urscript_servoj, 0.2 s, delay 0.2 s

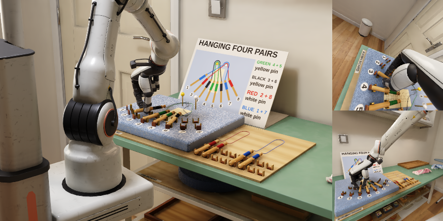R joints -27 16 113 39 43 -102, 495 355 86, 3 -1 -100, 17 99 0, 0, tips 21 52 176, 23 81 178, 10 64 89, -14 61 80, -31 60 72. Torso joints 453. Camera -602 -1125 713, 60 73 -33, 78 -63 0
servoj([-0.4794, 0.2746, 1.9701, 0.6861, 0.7499, -1.7860])
rq_move(255)
set_thumb([0.021, 0.052, 0.176])
set_index([0.023, 0.081, 0.178])
set_middle([0.010, 0.064, 0.089])
set_ring([-0.014, 0.061, 0.080])
set_little([-0.031, 0.060, 0.072])
set_torso([0.453])

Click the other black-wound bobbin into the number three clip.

servoj([-0.4792, 0.2848, 1.9777, 0.7097, 0.7369, -1.8071])
set_thumb([0.023, 0.064, 0.172])
set_index([0.025, 0.068, 0.173])
set_middle([0.009, 0.064, 0.089])
set_ring([-0.015, 0.061, 0.079])
set_little([-0.030, 0.059, 0.072])
